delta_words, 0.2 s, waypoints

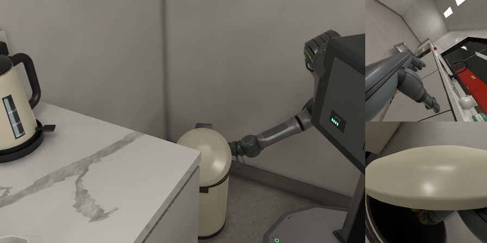R 89 1186 1385, -44 87 25, -87 -48 13, 41, tips 18 22 148, 25 81 150, 5 82 150, -15 75 145, -33 76 130. L 146 634 319, -100 0 6, 6 -6 100, 114, tips 18 13 147, 25 -124 148, 5 -124 149, -15 -125 145, -33 -123 122. Camera 1539, 0 57 82, 100 0 0

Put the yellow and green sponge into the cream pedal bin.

R left 1 down 2 cw 1 close 15t500508499i500496499m500498499r500499500l500501500 L right 0 tipaway 0
